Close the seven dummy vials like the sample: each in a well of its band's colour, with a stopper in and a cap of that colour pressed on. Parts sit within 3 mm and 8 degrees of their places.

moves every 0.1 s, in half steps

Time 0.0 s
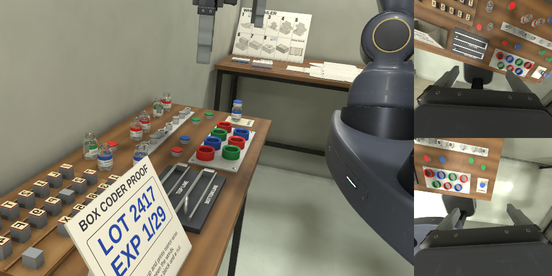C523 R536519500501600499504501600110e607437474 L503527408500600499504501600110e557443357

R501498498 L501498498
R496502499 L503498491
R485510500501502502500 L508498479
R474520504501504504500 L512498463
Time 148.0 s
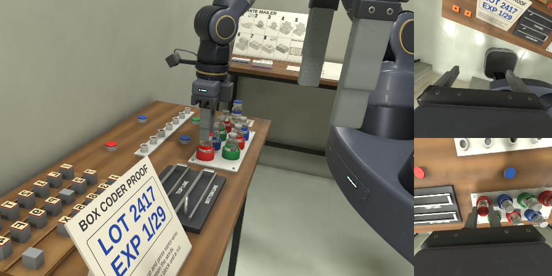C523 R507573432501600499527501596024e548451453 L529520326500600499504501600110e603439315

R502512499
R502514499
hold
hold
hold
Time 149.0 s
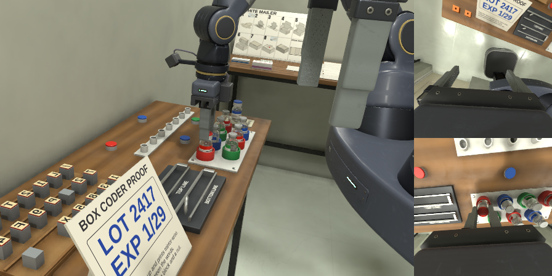C523 R507573432501600499527501596024e548451453 L529520326500600499504501600110e603439315

R502494499
R502494499
hold
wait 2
R502500499
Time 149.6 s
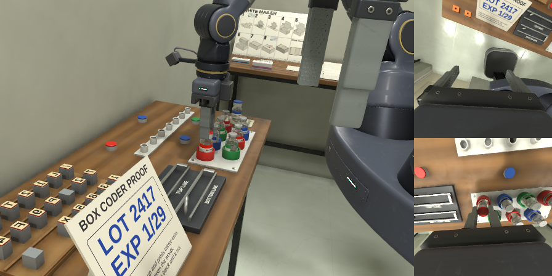C523 R507573432501600499527501596024e548451453 L529520326500600499504501600110e603439315

R502504499
hold
R502504499
hold
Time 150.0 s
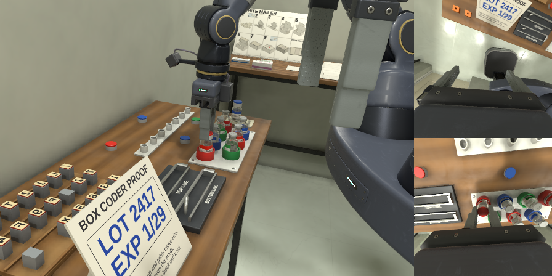C523 R507573432501600499527501596024e548451453 L529520326500600499504501600110e603439315

R502500499500500500514
R502500499500500500511
hold
hold
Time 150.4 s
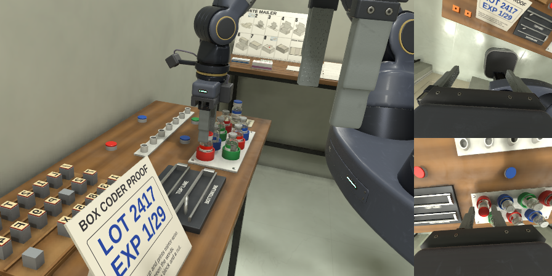C523 R507574431501600499527500596038e548451453 L529520326500600499504501600110e603439315

hold
hold
hold
hold
R502486501
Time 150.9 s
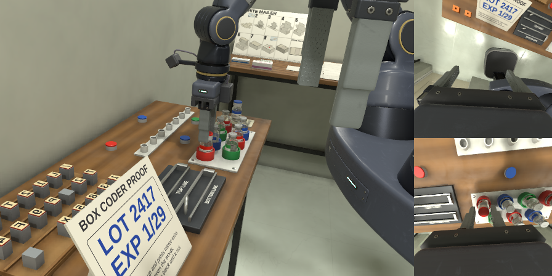C523 R508574431501600499527501596035e548451453 L529520326500600499504501600110e603439315

R501474504
R495466512
R489466524
R477478542
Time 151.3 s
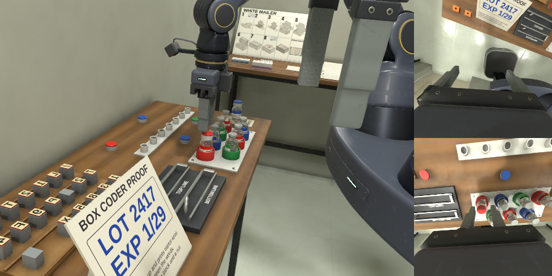C523 R506567434501600499527501596035e551449456 L529520326500600499504501600110e603439315

R469492557
R464498567
R463502570e489518541
R468516560
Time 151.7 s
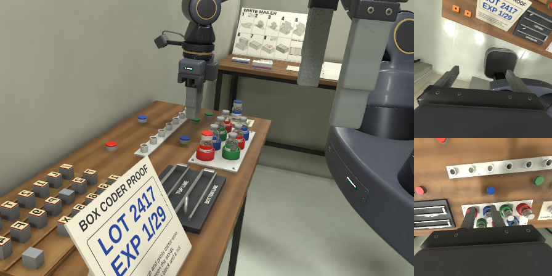C523 R499567448501600499527501596035e550451464 L529520326500600499504501600110e603439315

R478534544
R487546525
R497550509
R502548501
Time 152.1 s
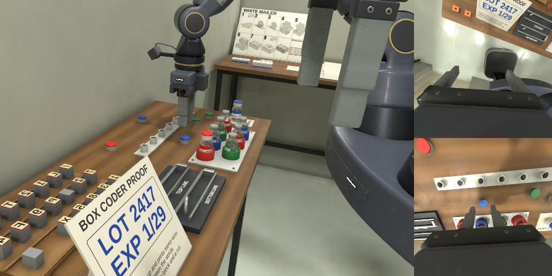C523 R495576454501600499527501596035e544457466 L529520326500600499504501600110e603439315

R504542501
R502534501
R501528502
R501522502
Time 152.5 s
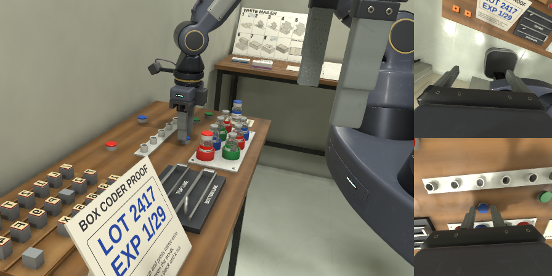C523 R495584454501600499527501596035e539462465 L529520326500600499504501600110e603439315

R501514502
R500506500
hold
R502498499
hold
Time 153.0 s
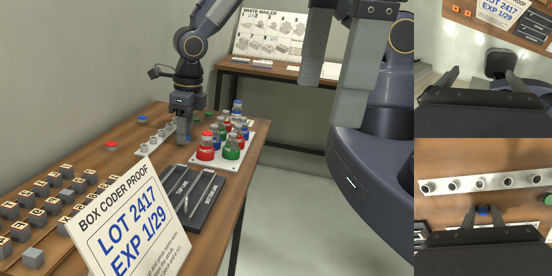C523 R495586454501600499527501596035e538463465 L529520326500600499504501600110e603439315

hold
hold
R502498501501500502493
hold
hold
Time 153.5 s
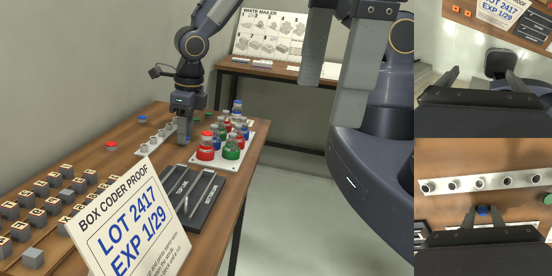C523 R495586454500600499527500596031e538463465 L529520326500600499504501600110e603439315

R502500499499500498504
R502500499499500498493
hold
hold
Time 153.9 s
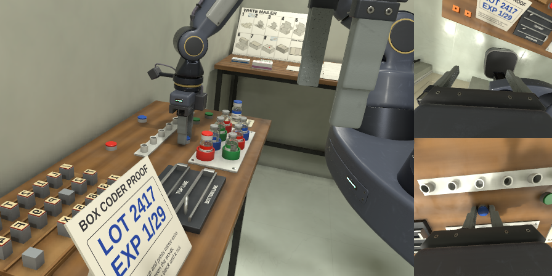C523 R495586454501600499527500596029e538463465 L529520326500600499504501600110e603439315

R500498500499500502504
hold
R502498501500500500504
hold
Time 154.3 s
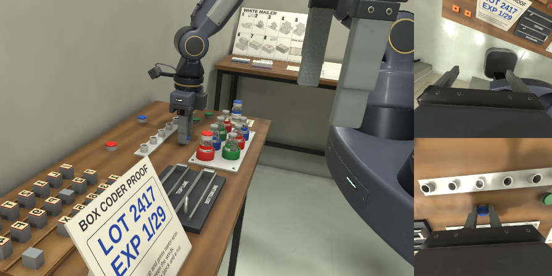C523 R495586454501600499527501596025e538463465 L529520326500600499504501600110e603439315

hold
hold
hold
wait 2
R502490499
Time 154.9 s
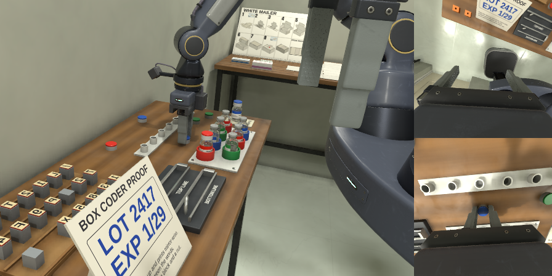C523 R495586454501600499527501596024e538463465 L529520326500600499504501600110e603439315

R502478499
R502466501
R502456501
R502442501
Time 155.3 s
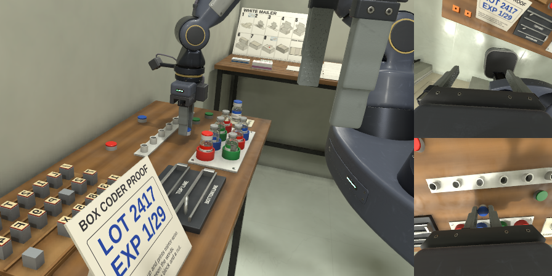C523 R495579454500600499527501596024e542459466 L529520326500600499504501600110e603439315

R509434502
R531442507
R555454515
R569474521
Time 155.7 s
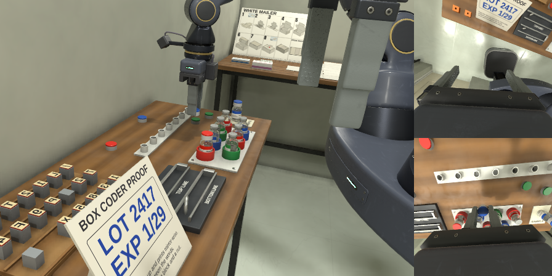C523 R501567456500600499527501596024e553450468 L529520326501600499504501600110e603439315

R574492524
R572500524
R568500523
R565500520
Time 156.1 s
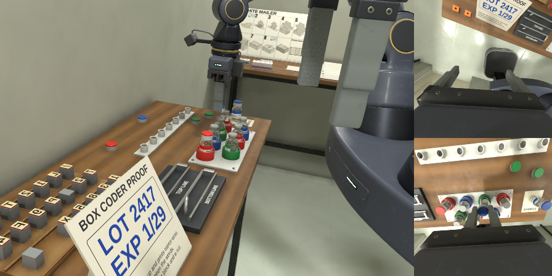C523 R516566461500600499527501596024e563445471 L529520326501600499504501600110e603439315

R560498518
R550496514
R543498512
R534506509
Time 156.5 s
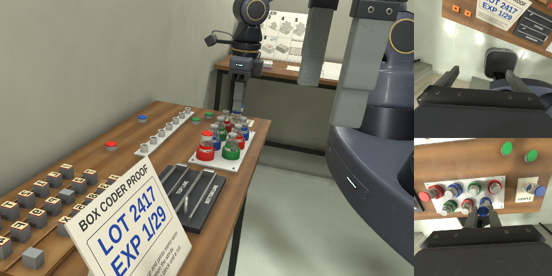C523 R528566464500600499527501596024e571442473 L529520326500600499504501600110e603439315

R523512506
R511514503
R507514502
hold
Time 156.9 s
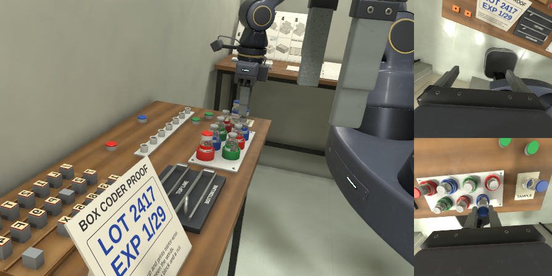C523 R531569465501600499527501596024e569443473 L529520326500600499504501600110e603439315

R502502501
hold
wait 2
R501500498
hold
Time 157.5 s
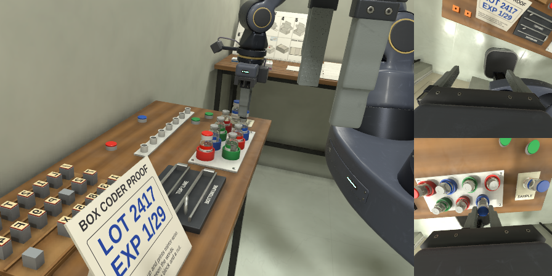C523 R531570464501600499527501596024e569443473 L529520326500600499504501600110e603439315

R502504499
R502506501
R502506501
R502506499
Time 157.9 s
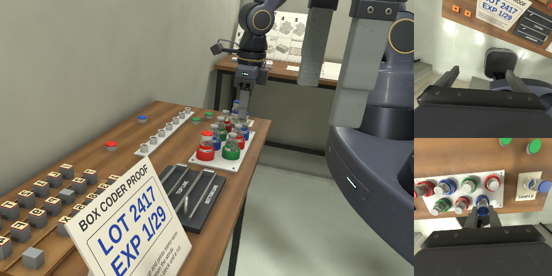C523 R531571465501600499527501596024e568444473 L529520326500600499504501600110e603439315

R502506499
R502506499
R502506499
R502504499
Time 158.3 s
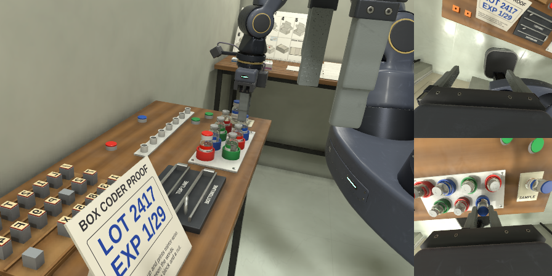C523 R531573464501600499527501596024e566444473 L529520326500600499504501600110e603439315

R502504499
R502504499
hold
R502500501
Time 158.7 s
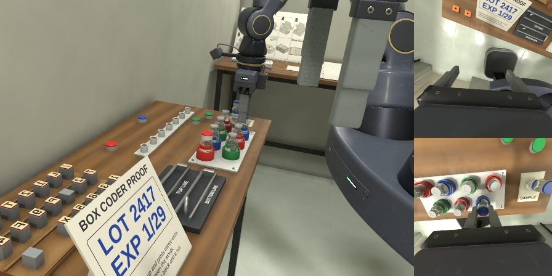C523 R531573464501600499527501596024e565445473 L529520326500600499504501600110e603439315

hold
hold
R502502499
hold
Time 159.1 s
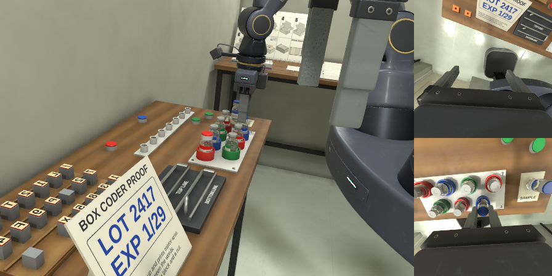C523 R531573464501600499527501596024e565445473 L529520326500600499504501600110e603439315

R504504499
R504508499
R502510499
R504512501
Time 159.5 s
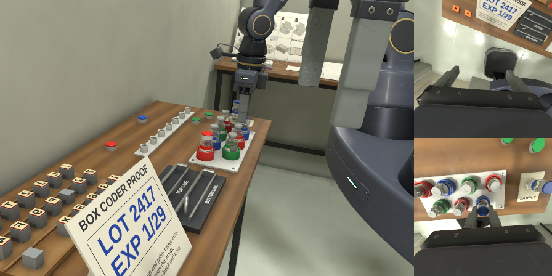C523 R531573464500600499527501596024e565445472 L529520326500600499504501600110e603439315

R504516501
R504516501
hold
hold
R504512499
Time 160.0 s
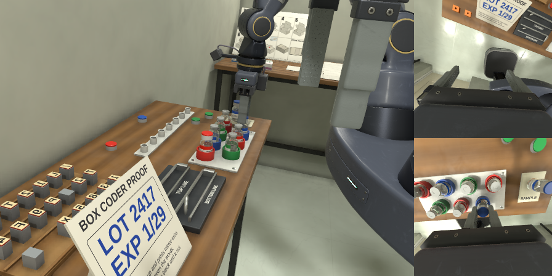C523 R531574464500600499527501596024e564445473 L529520326500600499504501600110e603439315

hold
hold
hold
R502506501
R502502501
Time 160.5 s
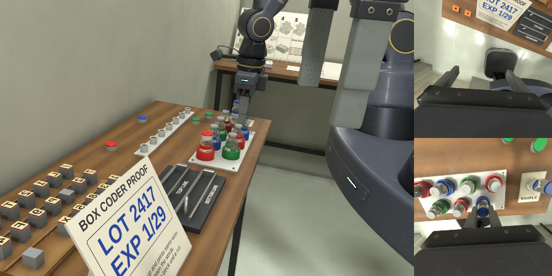C523 R531574464501600499527501596024e564445472 L529520326500600499504501600110e603439315

R502498501
R502496501
R502494499
R502492499
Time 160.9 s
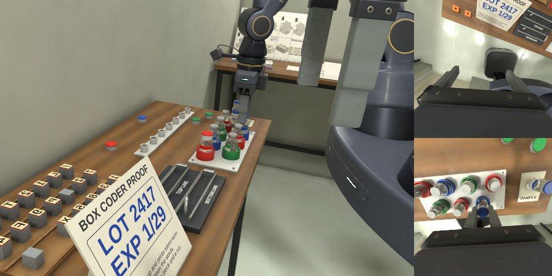C523 R531574464501600499527501596024e565445473 L529520326500600499504501600110e603439315

hold
hold
R502498499
hold
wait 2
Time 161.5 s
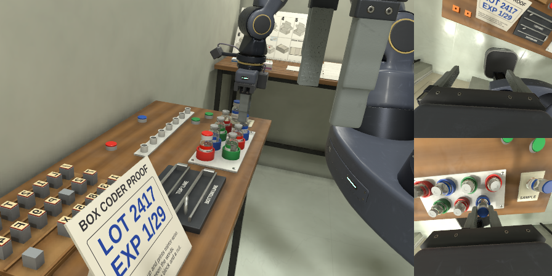C523 R531573464501600499527501596024e565445473 L529520326500600499504501600110e603439315

R501502502
R501504502
R502506499
R502504499
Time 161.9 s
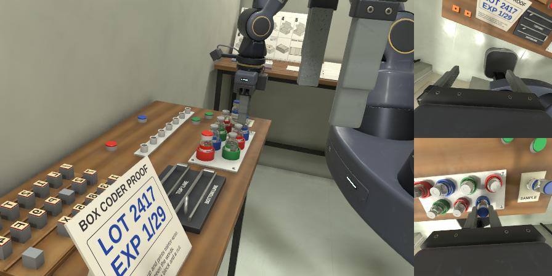C523 R531574464501600499527501596024e564445473 L529520326500600499504501600110e603439315

hold
R500500500500500500515
R502500499500500500511
hold
hold
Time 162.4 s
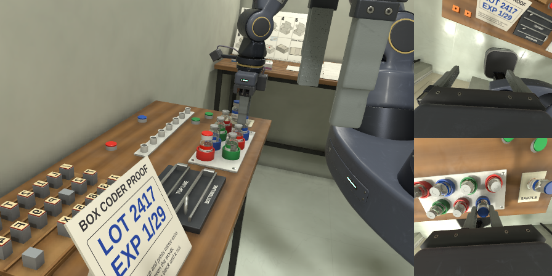C523 R531574464501600499527501596034e564445472 L529520326500600499504501600110e603439315

hold
hold
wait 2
R501486502
R499472502
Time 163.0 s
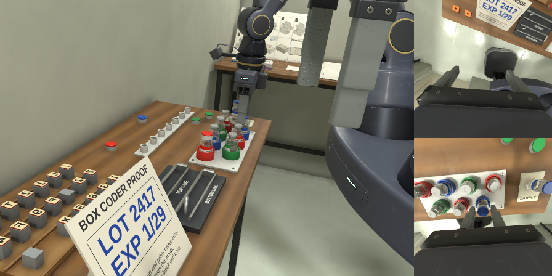C523 R531572465501600499527501596035e565445473 L529520326500600499504501600110e603439315

R498462507
R493460517
R481474539
R472490559
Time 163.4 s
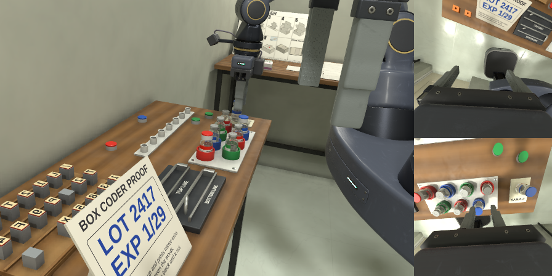C523 R527566470501600499527501596035e572443475 L529520326500600499504501600110e603439315

R467500571
R460500577
R461498579
R463498578
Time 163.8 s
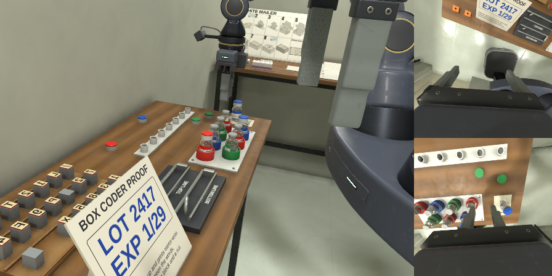C523 R519566487501600499527501596035e568446480 L529520326500600499504501600110e603439315

R465500577
R466504575
R470518561
R478532544
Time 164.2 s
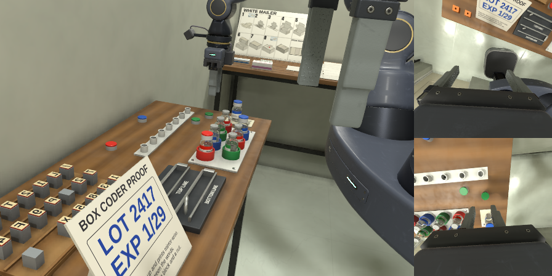C523 R512569502501600498527501596035e563452486 L529520326500600499504501600110e603439315

R488546522
R497552505
R502548499
R502544499
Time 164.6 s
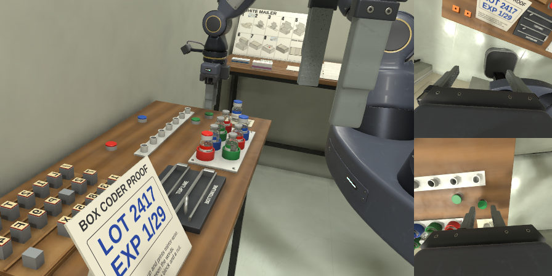C523 R511580504501600499527501596035e556458489 L529520326500600499504501600110e603439315

R500536500
R498528501
R500520500
R502514499
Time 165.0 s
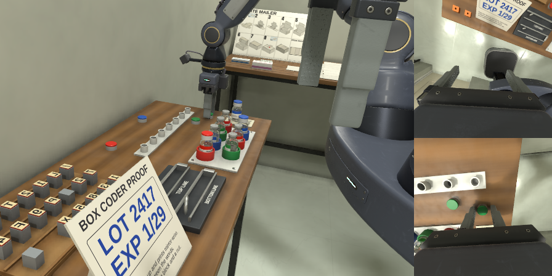C523 R510586504501600499527501596035e552462490 L529520326500600499504501600110e603439315

hold
hold
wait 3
R501498498
hold
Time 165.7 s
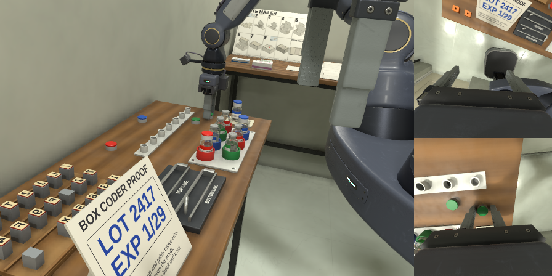C523 R510586504501600499527501596035e552463490 L529520326500600499504501600110e603439315

hold
hold
R502500499500500500492
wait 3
R502498499500500500492
